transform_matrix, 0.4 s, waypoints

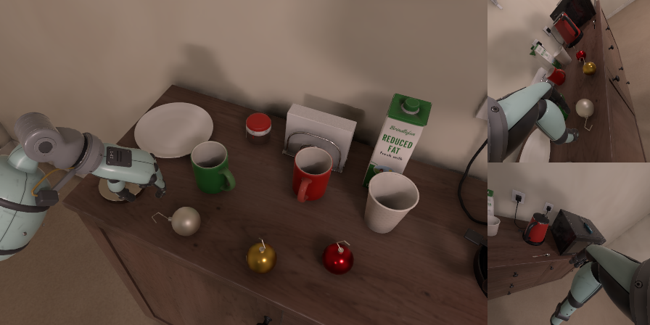R 454 6 1259, 0 0 -100, 100 0 0, 96, tips 15 -12 123, 21 106 124, 4 106 125, -13 107 122. L 248 618 985, 3 17 -99, -98 17 0, 21, tips 15 -22 124, 15 -72 126, 6 -44 75, -10 -40 66. Camera 302 171 1561, 19 61 -77, 95 -33 -2
right matrix: 0.001 1.000 0.000 0.454 1.000 -0.001 -0.003 0.006 -0.003 0.000 -1.000 1.259; gripper: 0.096; thumb: 0.015 -0.012 0.123; index: 0.021 0.106 0.124; middle: 0.004 0.106 0.125; ring: -0.013 0.107 0.122
left matrix: -0.171 -0.985 0.032 0.248 -0.971 0.174 0.165 0.618 -0.168 -0.003 -0.986 0.985; gripper: 0.021; thumb: 0.015 -0.022 0.124; index: 0.015 -0.072 0.126; middle: 0.006 -0.044 0.075; ring: -0.010 -0.040 0.066

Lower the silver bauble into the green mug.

left matrix: -0.051 -0.999 0.010 0.256 -0.992 0.052 0.113 0.615 -0.113 -0.004 -0.994 0.987; gripper: 0.029; thumb: 0.015 -0.015 0.124; index: 0.014 -0.079 0.126; ring: -0.010 -0.041 0.066
